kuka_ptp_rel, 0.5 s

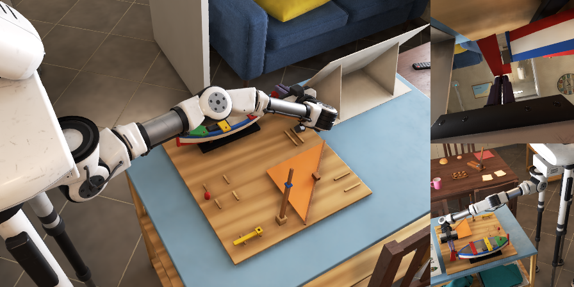R joints -14 90 130 40 -54 -100 62, 923 200 132, -1 97 -26, -100 -1 0, 5. Torso joints 679. Base. Camera 243 -633 1073, 30 58 -76, 88 -47 -1

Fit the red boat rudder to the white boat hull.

PTP_REL {A1 0.02, A2 -0.02, A3 -0.01, A4 -0.05, A5 0.01, A6 0.01, A7 0.02}
GRIP(21.7)
